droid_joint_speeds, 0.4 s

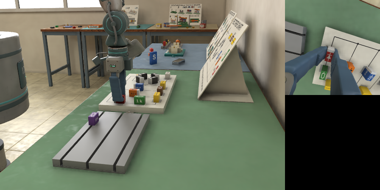R joints 23 52 114 4 13 6, 470 -179 36, 1 1 -100, 54 84 1, 17. Torso joints 280. Base. Camera 221 -1076 356, 33 89 -32, 94 -35 -2

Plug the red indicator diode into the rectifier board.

[-0.01, 0.00, 0.01, -0.07, -0.01, 0.08, 0.65, 0.000, 0.000, 0.000, 0.000]
